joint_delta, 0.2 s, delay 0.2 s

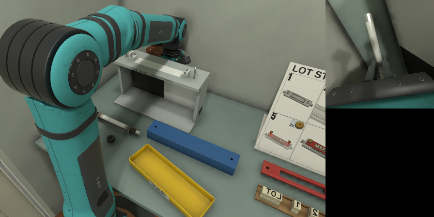R joints 3 0 111 0 69 -74, 637 -35 52, 0 0 -100, -95 32 0, 15. Camera -112 -262 627, 68 24 -69, 34 -94 2

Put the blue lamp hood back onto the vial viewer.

R499485451500564450495
